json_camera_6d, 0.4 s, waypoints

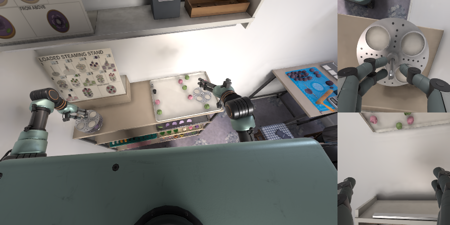R 237 -164 589, -7 -63 77, -100 7 -3, 126, tips 0 -75 146, 12 74 147, -12 74 147. L -564 30 728, 1 44 90, -96 26 -12, 19, tips 0 19 145, 12 -18 146, -12 -17 146. Base. Camera 1658, 0 -44 -90
{"right": {"position": [0.237, -0.164, 0.589], "rotation": [0.032, 0.775, 0.632, -0.997, 0.066, -0.031], "gripper": 0.126, "thumb": [0.000, -0.075, 0.146], "index": [0.012, 0.074, 0.147], "middle": [-0.012, 0.074, 0.147]}, "left": {"position": [-0.564, 0.030, 0.728], "rotation": [0.287, 0.857, -0.427, -0.958, 0.263, -0.116], "gripper": 0.019, "thumb": [0.000, 0.019, 0.145], "index": [0.012, -0.018, 0.146], "middle": [-0.012, -0.017, 0.146]}, "base": [0.000, 0.000, 0.000]}

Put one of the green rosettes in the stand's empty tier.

{"right": {"position": [0.237, -0.164, 0.589], "rotation": [0.031, 0.775, 0.632, -0.997, 0.066, -0.032], "gripper": 0.126, "thumb": [0.000, -0.075, 0.146], "index": [0.012, 0.074, 0.147], "middle": [-0.012, 0.074, 0.147]}, "left": {"position": [-0.564, 0.025, 0.717], "rotation": [0.278, 0.857, -0.435, -0.961, 0.256, -0.108], "gripper": 0.042, "thumb": [0.000, 0.033, 0.146], "index": [0.012, -0.032, 0.146], "middle": [-0.012, -0.031, 0.147]}, "base": [0.000, 0.000, 0.000]}
